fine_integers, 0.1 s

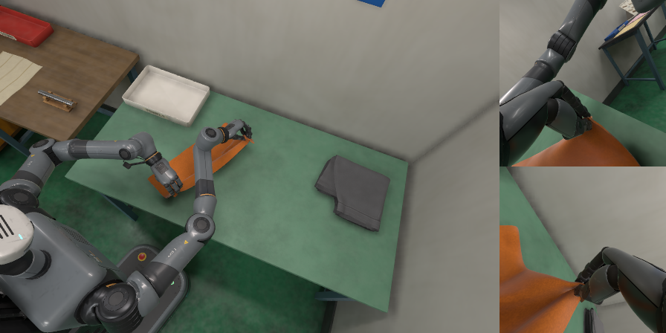R 820 -81 143, 37 -47 -80, 93 18 33, 0, tips 17 35 124, 24 52 125, 6 52 124, -13 47 121. L 442 -7 127, -5 -33 -94, 14 93 -34, 1, tips 18 -33 124, 24 -51 125, 6 -50 124, -13 -48 121. Base. Camera 264 -420 1162, 39 20 -90, 59 -80 8
81954,-8113,14330,16866,18475,-1395,41,1687,3515,12419,2387,5171,12521,560,5240,12424,-1261,4749,12074,44157,-695,12661,-2359,-30627,5302,96,1794,-3337,12394,2383,-5130,12520,560,-5035,12410,-1261,-4750,12054,0,0,0

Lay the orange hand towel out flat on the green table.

82455,-8865,13772,17374,18549,-1451,0,2018,6594,11035,2193,3345,11653,560,4366,12007,-1308,4789,12046,44662,-1327,12140,-2342,-30690,5162,0,2039,-6368,11162,2170,-3074,11567,560,-4294,12018,-1221,-4826,12090,-7,0,0
